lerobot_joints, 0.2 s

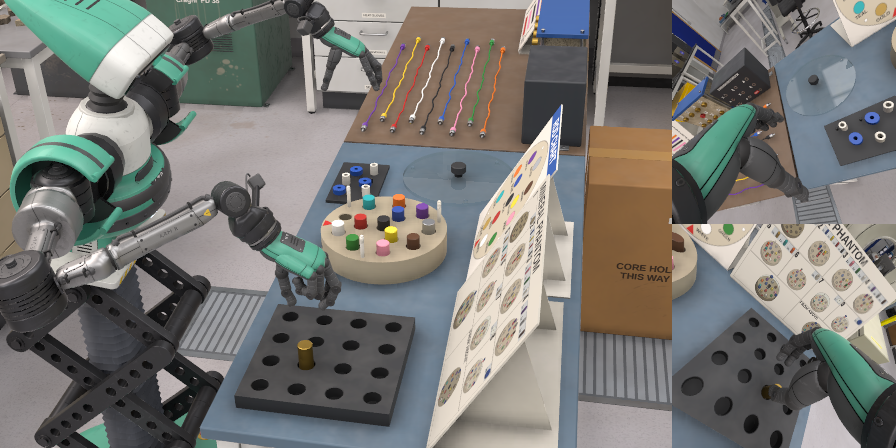R joints 96 80 -74 117 76 -72 34, 500 -307 128, 0 0 -100, 100 9 0, 37, tips 15 21 125, 24 73 126, 7 73 126, -10 40 66, -21 39 60. L joints 100 100 -68 116 85 -78 25, 429 444 182, 0 0 -100, -99 -13 0, 96, tips 15 12 123, 21 -106 124, 4 -106 125, -13 -107 122, -28 -104 102. Torso joints 231. Base. Camera 849 -1540 1039, -20 83 -52, 98 20 -5
{"right_j1.pos": 96.1, "right_j2.pos": 80.3, "right_j3.pos": -74.0, "right_j4.pos": 117.5, "right_j5.pos": 76.5, "right_j6.pos": -71.5, "right_j7.pos": 33.8, "right_grip.pos": 38, "right_thumb_x.pos": 15.2, "right_thumb_y.pos": 21.1, "right_thumb_z.pos": 124.6, "right_index_x.pos": 24.2, "right_index_y.pos": 72.8, "right_index_z.pos": 125.8, "right_middle_x.pos": 6.6, "right_middle_y.pos": 72.7, "right_middle_z.pos": 125.5, "right_ring_x.pos": -9.8, "right_ring_y.pos": 40.0, "right_ring_z.pos": 65.8, "right_little_x.pos": -21.2, "right_little_y.pos": 38.9, "right_little_z.pos": 59.5, "left_j1.pos": 99.7, "left_j2.pos": 99.9, "left_j3.pos": -68.0, "left_j4.pos": 116.2, "left_j5.pos": 85.2, "left_j6.pos": -77.6, "left_j7.pos": 24.7, "left_grip.pos": 100, "left_thumb_x.pos": 15.0, "left_thumb_y.pos": 12.0, "left_thumb_z.pos": 123.1, "left_index_x.pos": 21.1, "left_index_y.pos": -105.7, "left_index_z.pos": 124.2, "left_middle_x.pos": 4.0, "left_middle_y.pos": -106.2, "left_middle_z.pos": 125.3, "left_ring_x.pos": -12.5, "left_ring_y.pos": -106.9, "left_ring_z.pos": 121.5, "left_little_x.pos": -28.1, "left_little_y.pos": -104.4, "left_little_z.pos": 102.2, "t1.pos": 231.4, "forward.pos": 0.0, "left.pos": 0.0, "turn_left.pos": 0.0}

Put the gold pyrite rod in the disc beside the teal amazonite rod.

{"right_j1.pos": 93.2, "right_j2.pos": 84.1, "right_j3.pos": -75.1, "right_j4.pos": 116.8, "right_j5.pos": 75.5, "right_j6.pos": -67.5, "right_j7.pos": 32.0, "right_grip.pos": 38, "right_thumb_x.pos": 14.5, "right_thumb_y.pos": 21.8, "right_thumb_z.pos": 124.6, "right_index_x.pos": 24.1, "right_index_y.pos": 72.9, "right_index_z.pos": 125.8, "right_middle_x.pos": 6.5, "right_middle_y.pos": 72.8, "right_middle_z.pos": 125.5, "right_ring_x.pos": -9.9, "right_ring_y.pos": 39.9, "right_ring_z.pos": 65.7, "right_little_x.pos": -20.9, "right_little_y.pos": 38.8, "right_little_z.pos": 59.6, "left_j1.pos": 99.7, "left_j2.pos": 99.9, "left_j3.pos": -68.0, "left_j4.pos": 116.2, "left_j5.pos": 85.2, "left_j6.pos": -77.6, "left_j7.pos": 24.7, "left_grip.pos": 100, "left_thumb_x.pos": 15.0, "left_thumb_y.pos": 12.0, "left_thumb_z.pos": 123.1, "left_index_x.pos": 21.1, "left_index_y.pos": -105.7, "left_index_z.pos": 124.2, "left_middle_x.pos": 4.0, "left_middle_y.pos": -106.2, "left_middle_z.pos": 125.3, "left_ring_x.pos": -12.5, "left_ring_y.pos": -106.9, "left_ring_z.pos": 121.5, "left_little_x.pos": -28.2, "left_little_y.pos": -104.4, "left_little_z.pos": 102.2, "t1.pos": 231.4, "forward.pos": 0.0, "left.pos": 0.1, "turn_left.pos": 0.0}
